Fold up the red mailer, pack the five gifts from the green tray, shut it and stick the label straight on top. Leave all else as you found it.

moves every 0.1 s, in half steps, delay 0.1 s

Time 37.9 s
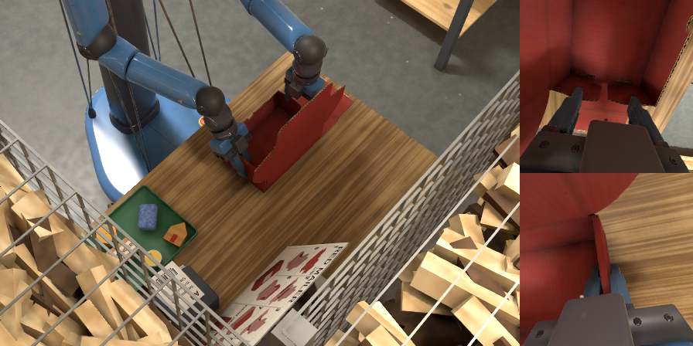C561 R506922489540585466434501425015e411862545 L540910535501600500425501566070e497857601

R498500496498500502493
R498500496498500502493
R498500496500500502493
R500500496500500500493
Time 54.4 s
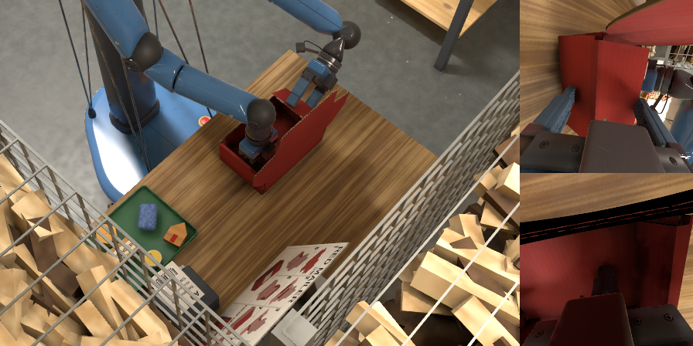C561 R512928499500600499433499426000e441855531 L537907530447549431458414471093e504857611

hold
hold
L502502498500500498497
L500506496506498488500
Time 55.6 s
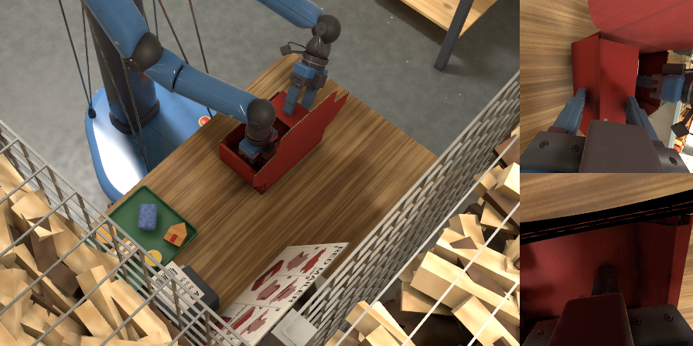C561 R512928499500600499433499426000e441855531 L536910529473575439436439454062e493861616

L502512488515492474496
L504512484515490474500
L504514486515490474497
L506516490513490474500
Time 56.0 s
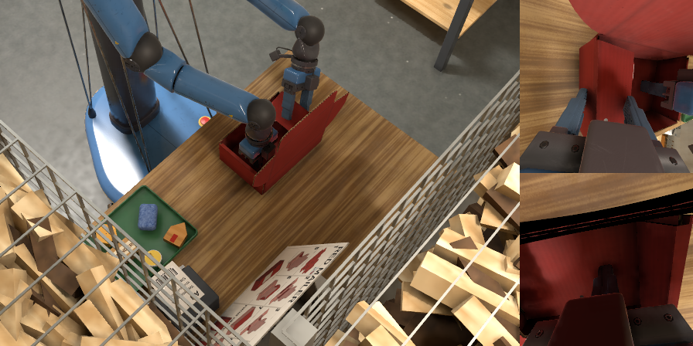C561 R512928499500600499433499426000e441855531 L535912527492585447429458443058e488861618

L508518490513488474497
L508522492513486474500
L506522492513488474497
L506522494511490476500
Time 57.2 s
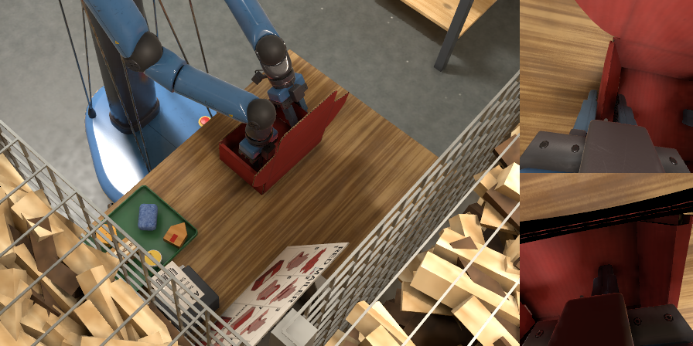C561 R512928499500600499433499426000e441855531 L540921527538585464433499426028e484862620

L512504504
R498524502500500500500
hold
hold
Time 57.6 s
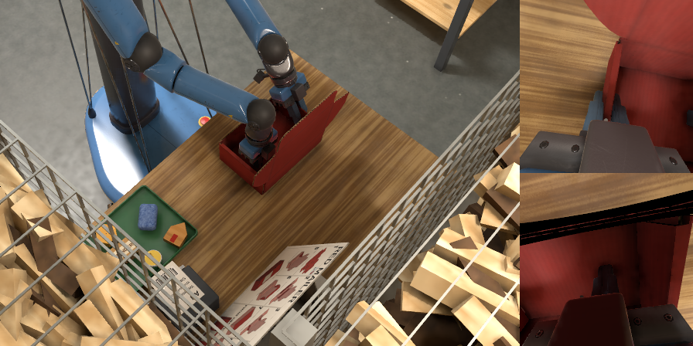C561 R512928499500600499433500426000e441855531 L541921528538585464433499426013e484862620

hold
hold
hold
hold
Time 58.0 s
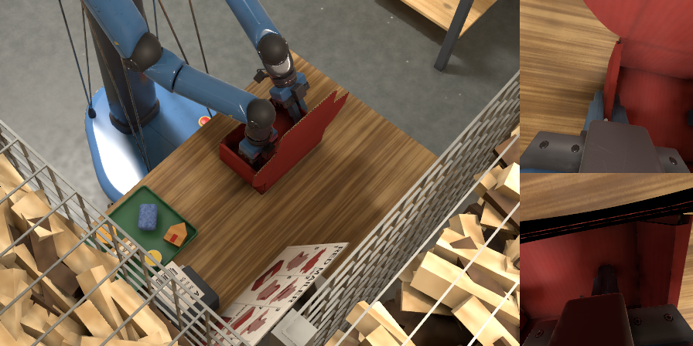C561 R512928499500600499433500426000e441855531 L541921529539585465433500426012e484862620

hold
hold
hold
hold
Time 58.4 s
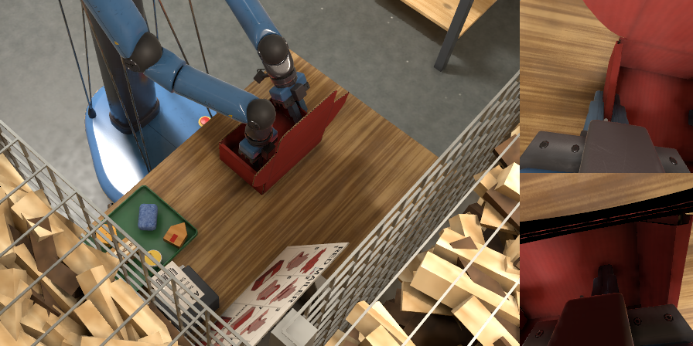C561 R512928499500600499433499426000e441855531 L541921529539585465432500426012e484862620

L506514498498498502508
L506526500
L506538500
L506546500
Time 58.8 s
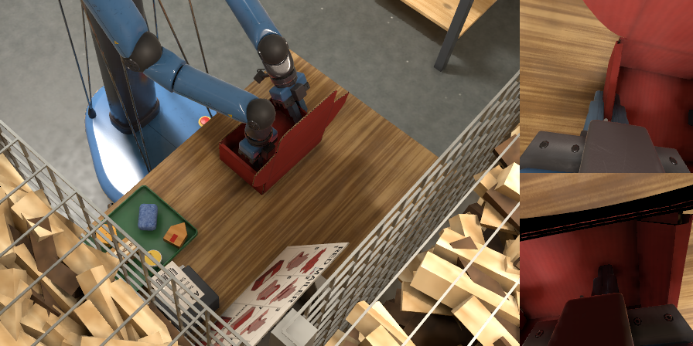C561 R512928499500600499433499426000e441855531 L541921529539585464432500426013e484862620

L506546502
L504546502
L506544500
L506542500500500500514
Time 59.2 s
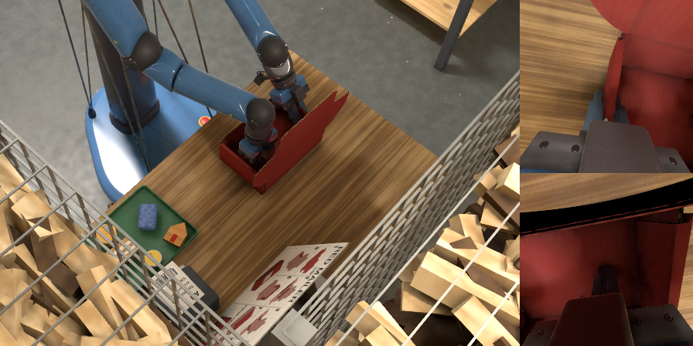C561 R512928499501600499433500426000e441855531 L541924529539585464433500426014e484861619

L506540500500500500510
hold
L506538500
L506530500498498500504
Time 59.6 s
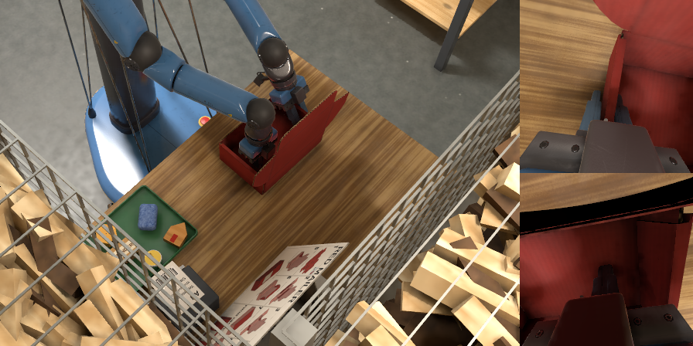C561 R512928499501600499433500426000e441855531 L541924529538586465433500426026e485861619

L504502500504498504500
L502472500510498508500
L502452496514500514500
L500454502519500521500
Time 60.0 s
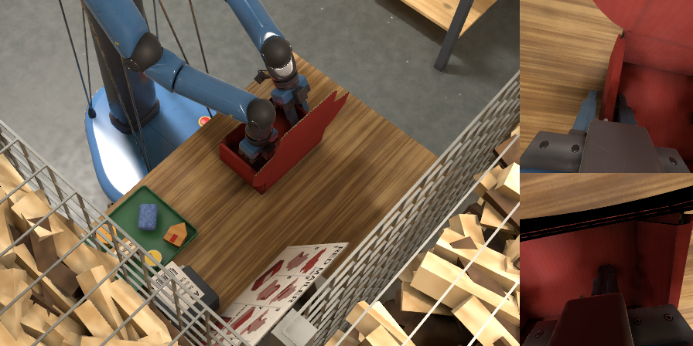C561 R512928499500600499433499426000e441855531 L541922529533589470433500426030e486862617

L500458504521500523500
L498458502523500525500
L498458502523500527500
L500460504523500527500
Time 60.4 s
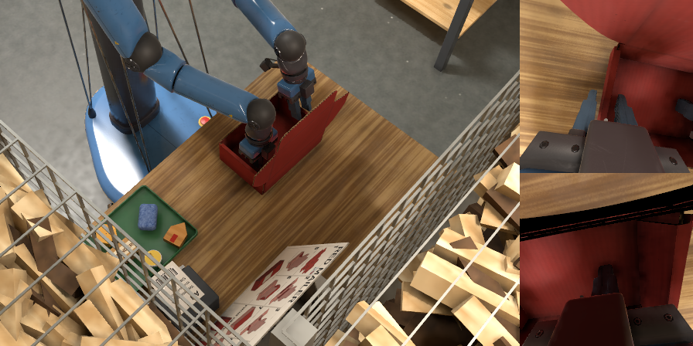C561 R512928499500600499433500426000e441855531 L540911530518597484433500426030e491860609

L508476512521500523500
L516496518518500518500
L514512512
L508522502504500504500
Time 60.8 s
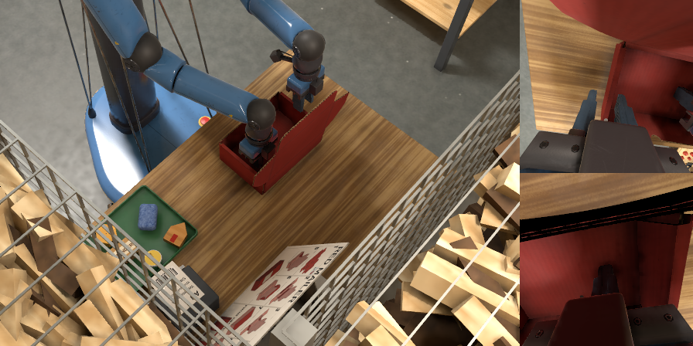C561 R512928499500600499433500426000e441855531 L541906533501600499433500425030e498856600

L504526498
L504524496
L506526496
L506532498500500500500
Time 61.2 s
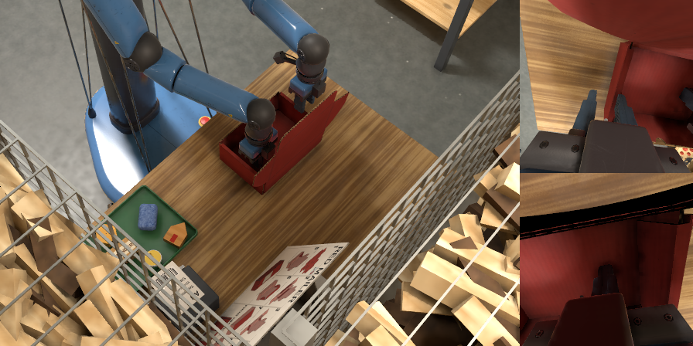C561 R512928499500600499433500426000e441855531 L541909533499600500433499425030e499856600

hold
L506532498
hold
hold
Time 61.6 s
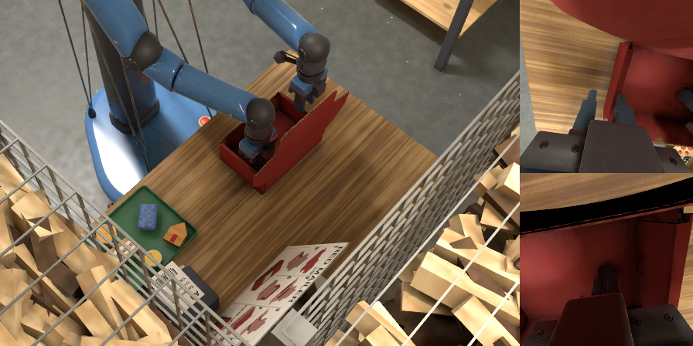C561 R512928499501600499433500426000e441855531 L541909533498600499433498425030e499856600

R498494500 L506506498
R496460500 L510482498502504496503
R498420494500502500500 L528466507498530492500
R488402494500504500514 L541460521494556490506
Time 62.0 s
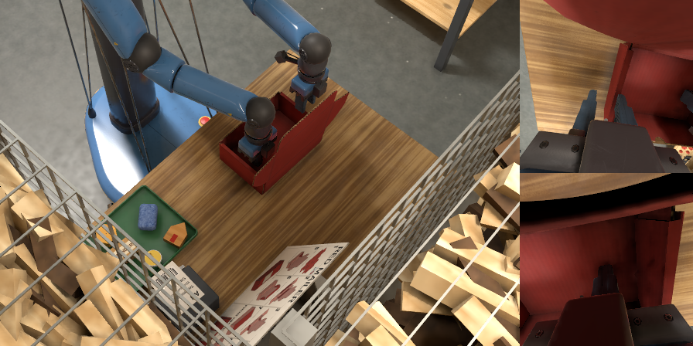C561 R512924499500600500433500426000e439856532 L543907533499600499432499426030e499856600

R472402487500506500509 L545460529492568488500
R459416475500508500527 L545462527492570488507
R441450458500512500500 L547466523492570488500
R423484442500514502530 L551470521492570488504
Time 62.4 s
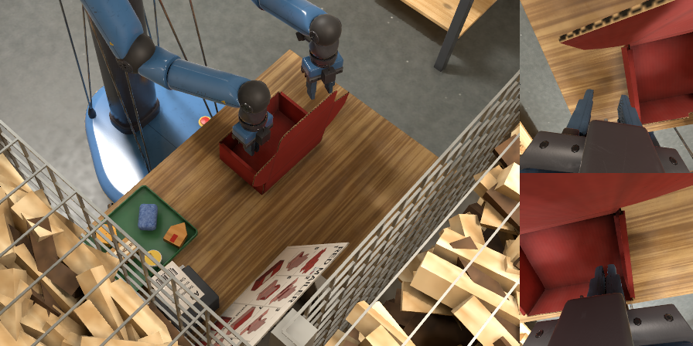C561 R507904495501600499430500429013e436857532 L552899539505600493406503466040e500857603

R416500438502516502500 L549470521492568488500
R414502440500516502540 L547468525492568488503
R413500446500514502527 L547466529492570488500
R413500452500514500519 L547464531492570488503
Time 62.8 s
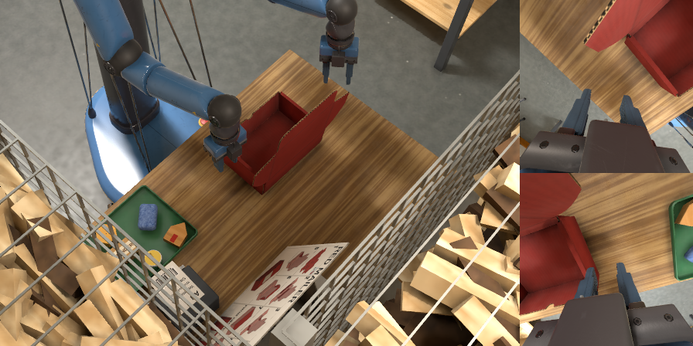C561 R489902482500600500422500437040e428859531 L563892545508598483402511517047e503857606

R413508452498514500500 L545466527492570490500
R413514450498512502506 L539472521492564490500
R411516452500512502500 L524484511496540494500
R407514454500512502506 L508496502
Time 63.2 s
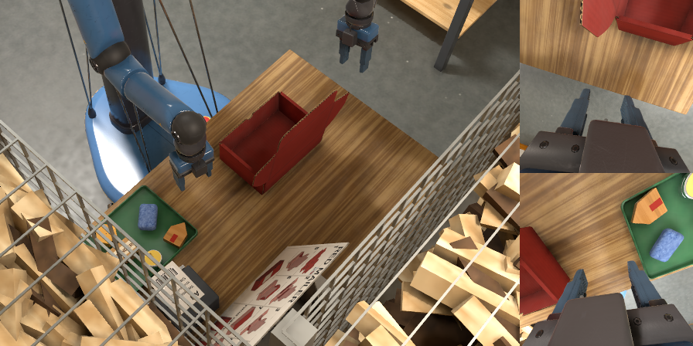C561 R470904471500600500416500445065e421860532 L574884551505596473425521563050e509855607

R405512456500512502500
R409510458498514500507
R409506460498514500500
R409504458500512502506
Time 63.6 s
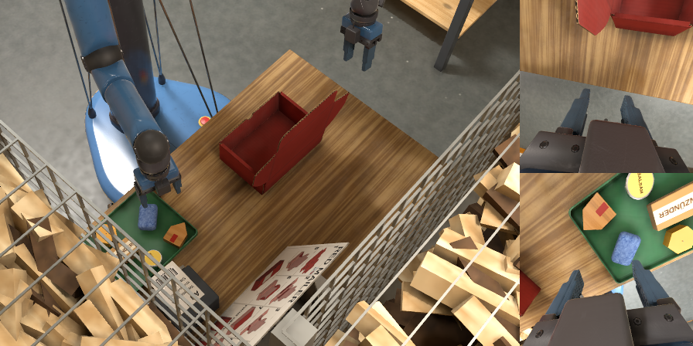C561 R450906461500600500411500454078e416861532 L575884551504596473429521567050e510855607

R407504454500512502500
R405506452498512502506
R407510454500512502500
R417508456500512502500
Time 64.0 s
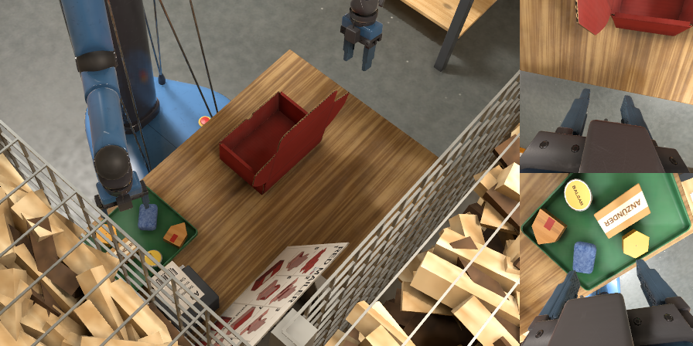C561 R430908451500600500407500463090e413860528 L575884551504596473429521567050e510855607

R451504471
R484500490498502500500
hold
hold
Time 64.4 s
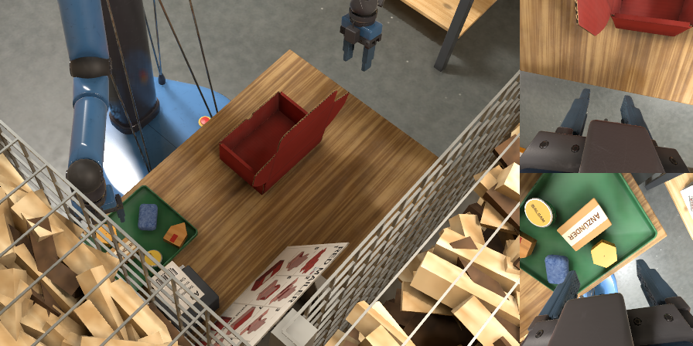C561 R418909444500600500405500468090e411859523 L575884551504596473429522567050e510855607

hold
hold
R500500500 L498498502
R502500502 L498498504
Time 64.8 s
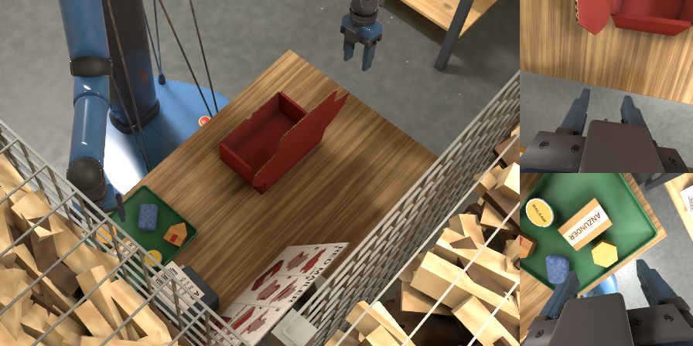C561 R419909444500600500405500468090e411859523 L575884551504596473429521567050e510855607

hold
R500498502
hold
hold
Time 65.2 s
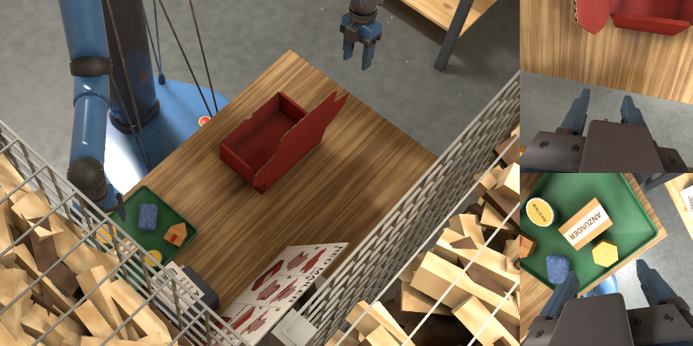C561 R419909444500600499405500468090e411859524 L575884552504596473429522567050e510855607

R500500500500500500476
hold
hold
hold
hold
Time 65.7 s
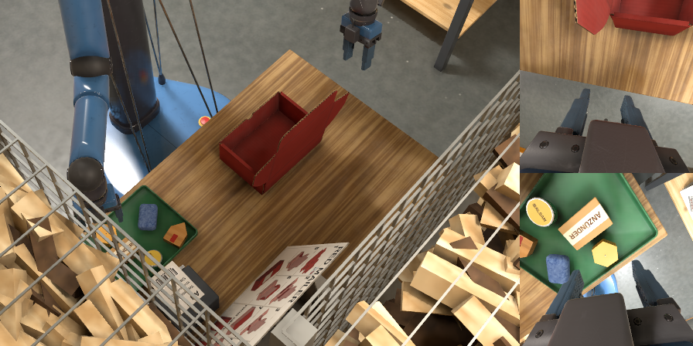C561 R419909444500600500405500468070e411859524 L574884552504596473429521567050e510855607

hold
R500510498500498500500
R504536494500492500500
R506556492500488500500
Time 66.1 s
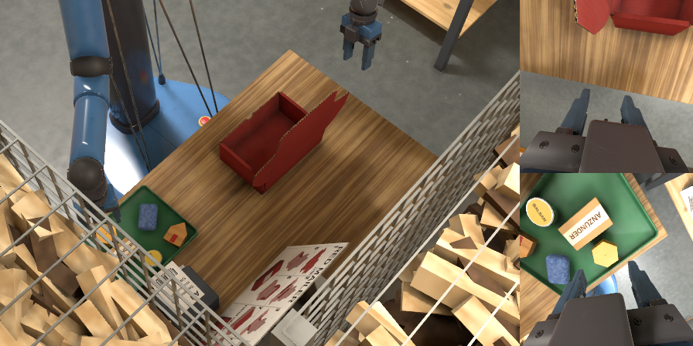C561 R419910444500600500406500467066e411859524 L575884552504596473429521567050e510855607

R504562494500492500500
R502560496500496500500
R502550498
R502532498500500500487
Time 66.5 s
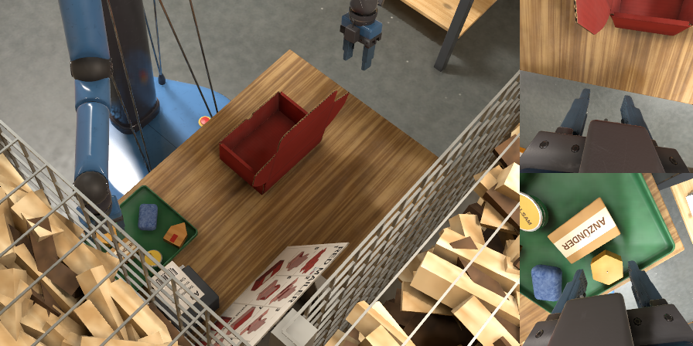C561 R420923443500600500408500461066e411859522 L575884552504596473429521567050e510855607

R500514498
R498504498
hold
hold
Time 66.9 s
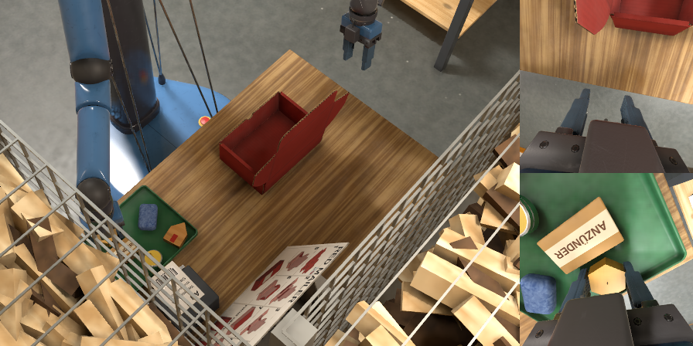C561 R420927443500600500408500461053e411858521 L575884552504596473429521567050e510855607

R500498500498500500483
hold
hold
hold
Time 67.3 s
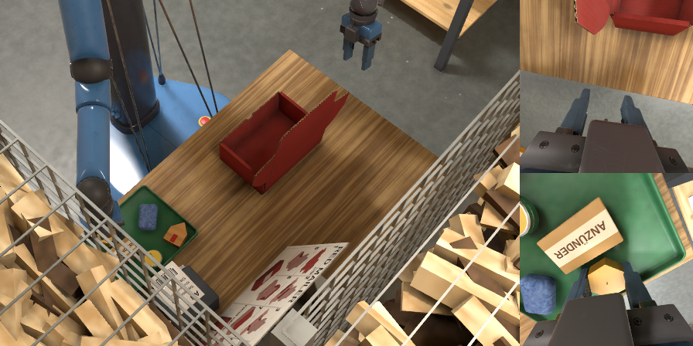C561 R420927442500600499408500461049e411859522 L575884552504596473429521567050e510855607

R498488502
R498458502
R500432502
R502422500
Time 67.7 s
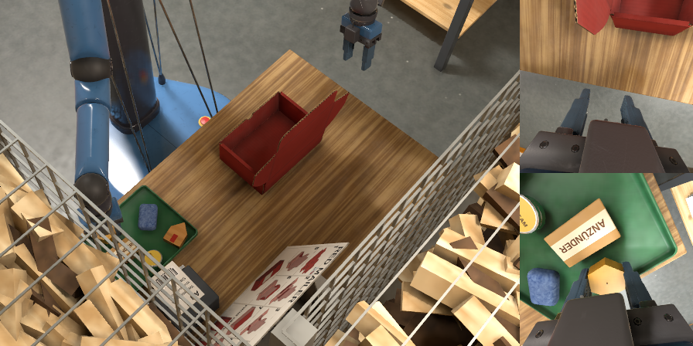C561 R420921442500600499408499461049e411859522 L575884552504596473429521567050e510855607

R504434500
R502466500502500500500
hold
hold
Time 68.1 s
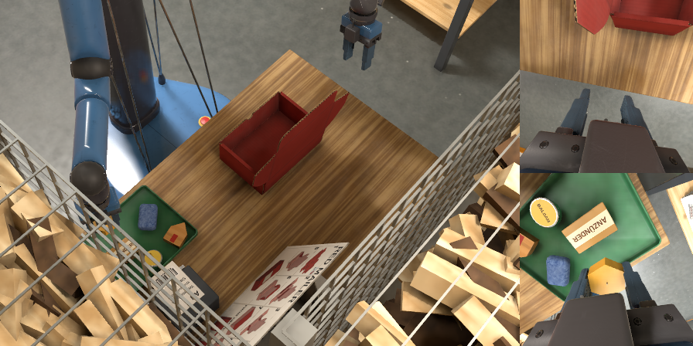C561 R420910443500600500408500461049e411859522 L575884552504596473429521567050e510855607

R543496523500496500500
R589490548500492500500
R603488559500490500500 L500500502
R601486557500488500500
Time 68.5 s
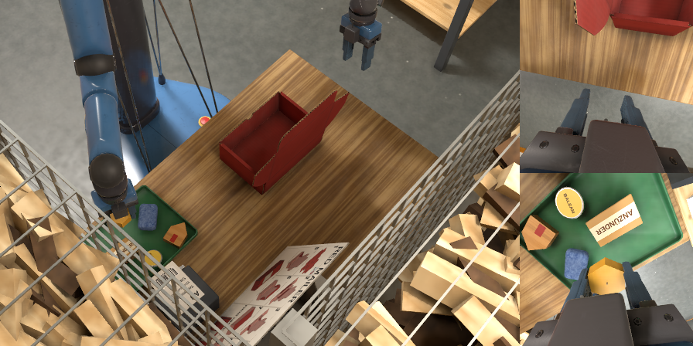C561 R432909449499600500409499458049e413860526 L574884552504596473429521567050e510855607

R597486555500488500500
R593488552500490498500
R589488550502490498500
R587484550502488498500
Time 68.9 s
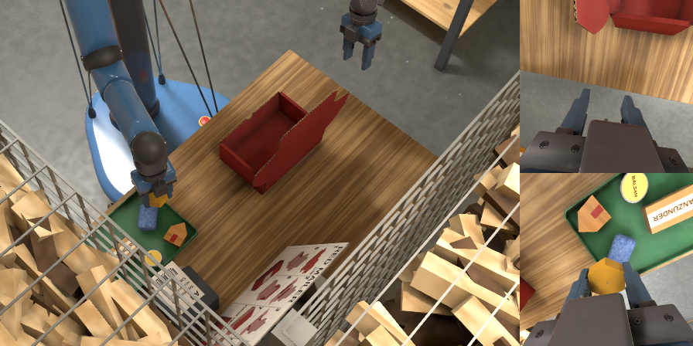C561 R453906462499600499413499450049e416860531 L574884552504596473429521567050e510855608

R589484550500488498500
R591486552500490500500
R593488554500490500500
R593490558502490498500
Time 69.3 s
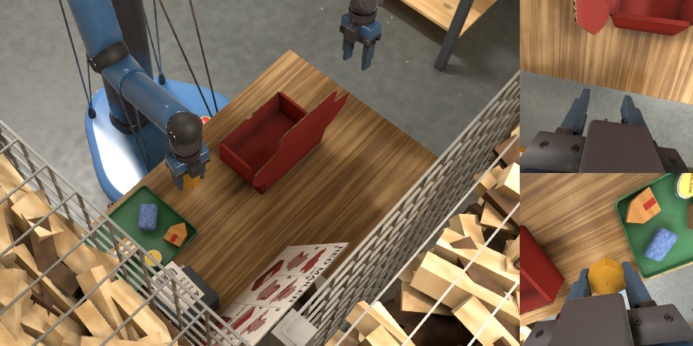C561 R473903473499600499418499443049e420860532 L574884552504596473429521567050e510855607

R588492562502490498500
R586492566500490498500
R584496572500492498500
R582502574500492500500
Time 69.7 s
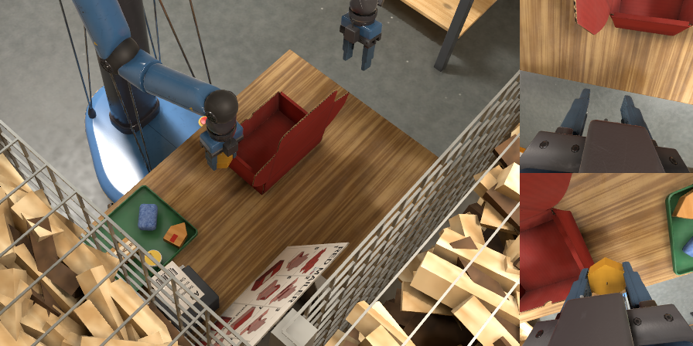C561 R492901488500600499422499437049e427859533 L574884552504596473429521567050e510855607

R580502576500492500500
R580498578502492498500
R576500580502492498500
R572502582500492498500
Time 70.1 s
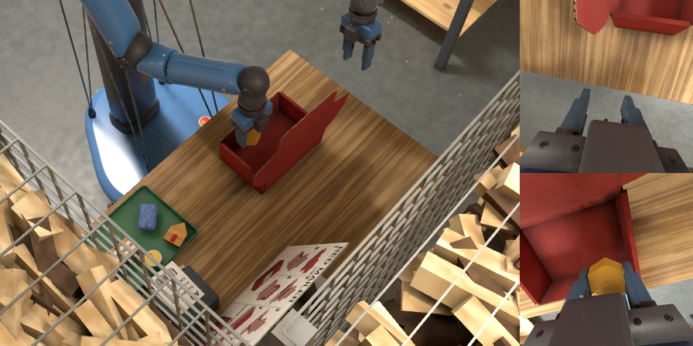C561 R509902505499600499426499433049e435857535 L574884552504596473429521567050e510855607

R572502580500492500500
R572506574502492500500
R555534553502494498500
R531568531500496498500
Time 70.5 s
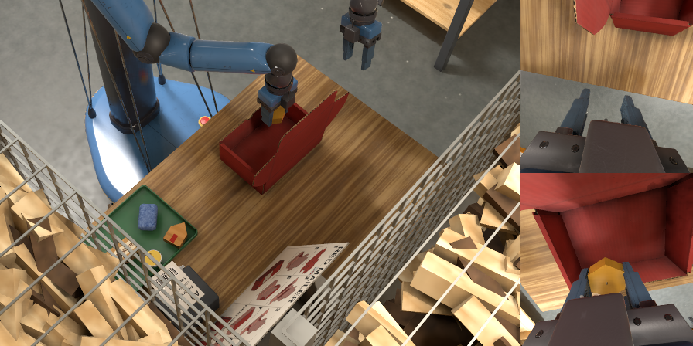C561 R524904522499600499430499428049e446854538 L574884552504596473429522567050e510855607

R512586514
R504590504
R502574500
R502552498
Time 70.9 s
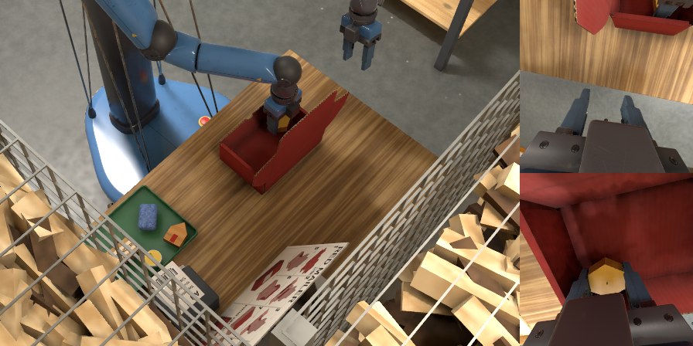C561 R527922525499600499431499427049e449852539 L574884552504596473429521567050e510855607

R500528498
hold
hold
hold
hold
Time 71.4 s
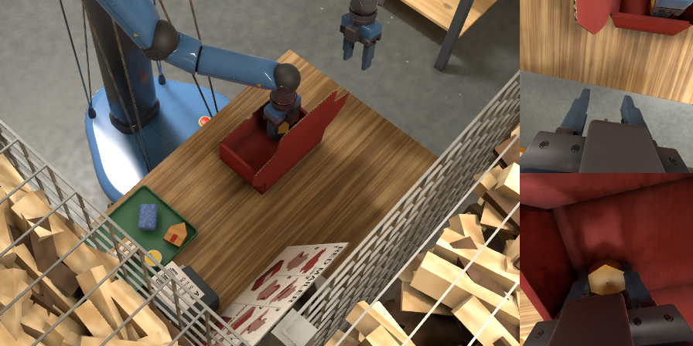C561 R527927525500600499431499427049e450852539 L574884552504596473429521567050e510855607

R500500500500500500515
R500500500500500500509
hold
hold
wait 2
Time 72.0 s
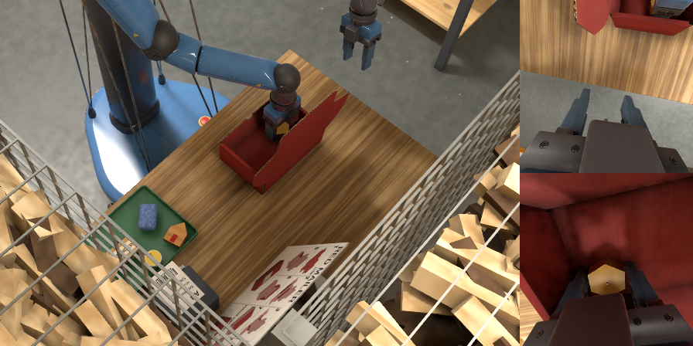C561 R527927525500600499431500427063e450852539 L574884552504596473429521567050e510855607

R500492500
R500456500
R500416498
R496398496500498500500
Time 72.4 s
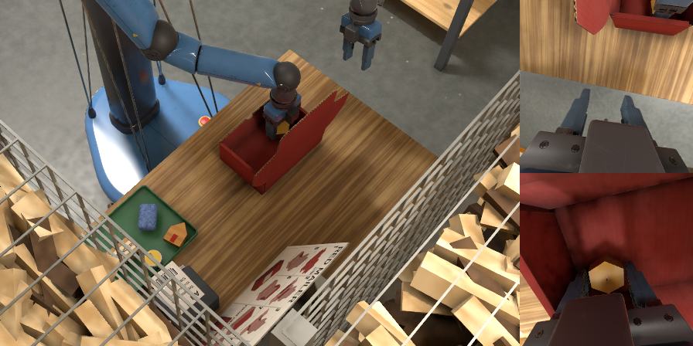C561 R527923525500600499431500427058e449852539 L574884552504596473429521567050e510855607

R490402488500496500507
R469434461500490502500
R446470433500484502514
R436490420502482502500
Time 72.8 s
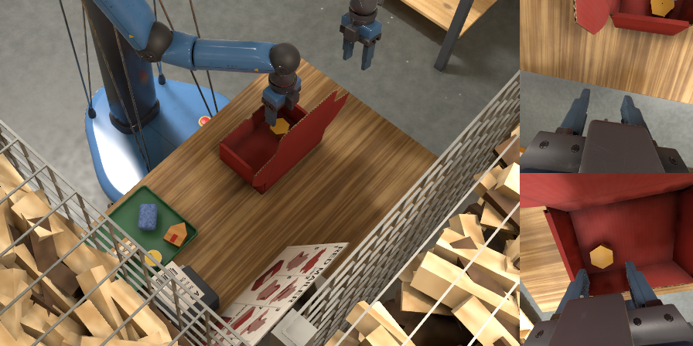C561 R524904521501600499434500425058e446854538 L574884552504596473429522567050e510855607

R432496418500480502515
R430496420500480500500
R426496424500480500507
R424494424498480502500
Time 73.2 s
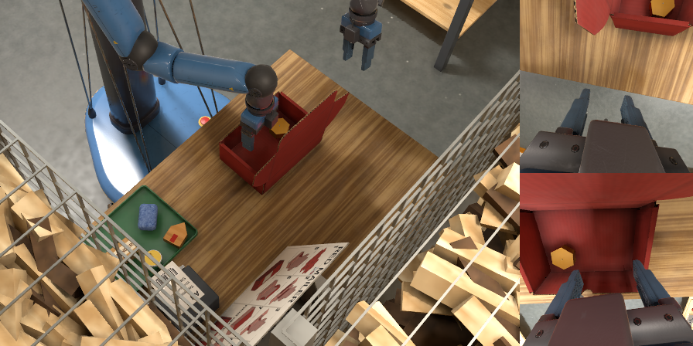C561 R510902503500600500446500416079e437857534 L574884552504596473429521567050e510855607

R426494422498478502504
R426500422500476500500
R426504426500472500500
R426506430498468502500
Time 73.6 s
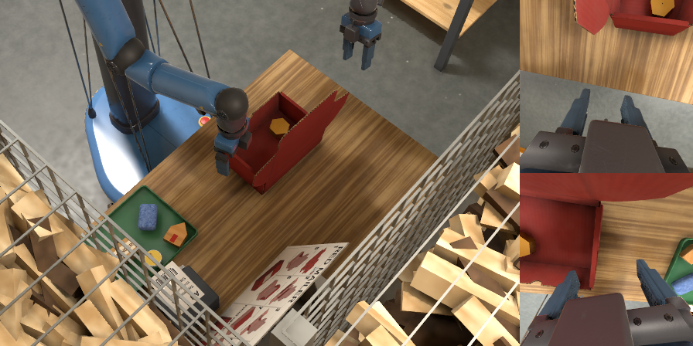C561 R494901485501600500461500408090e430858531 L574884552504596473429522567050e510855608

R428506434498466502500
R429506442498466502500
R431508446500464500500
R433510446500464500500
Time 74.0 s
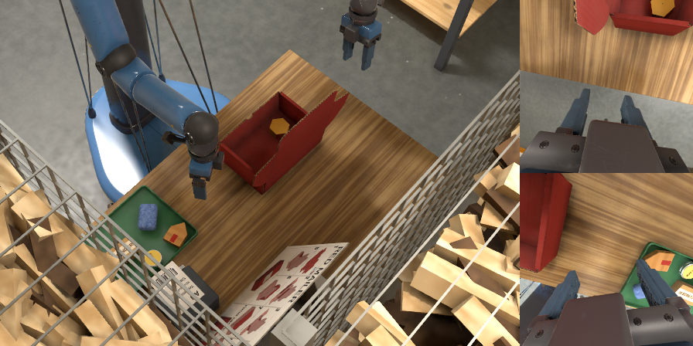C561 R478903471500600500486500401090e425859529 L574884552504596473429521567050e510855607

R435510446498464502500
R433506446498464502500
R431502446498464500500
R433504446500464500500
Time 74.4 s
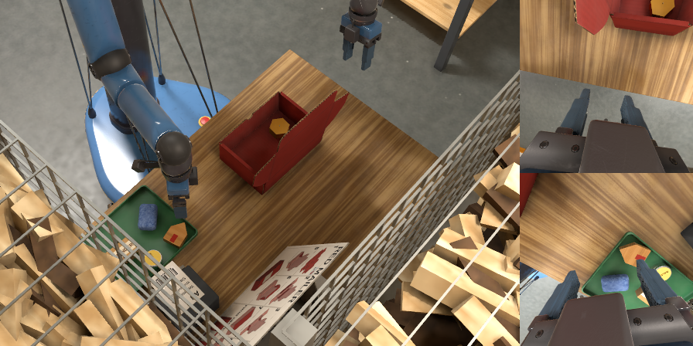C561 R463905459500600500514500401090e422859525 L574884552504596473429521567050e510855608

R435506446500466502500
R437506448498466502500
R439506448498464500500
R439508448500464500500
